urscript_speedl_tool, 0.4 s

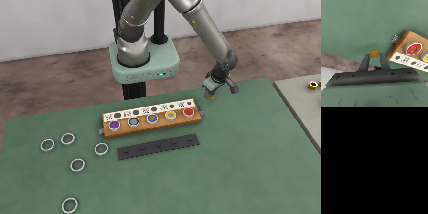R 216 864 789, -13 98 15, -76 0 -64, 30. Base. Camera 919, 0 77 64, 100 0 0

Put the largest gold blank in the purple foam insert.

speedl(in_tool([-0.069, 0.200, -0.048, 0.02, 0.10, 0.35]), a=5)
rq_move(207)
set_base([0.000, 0.000, 0.000])
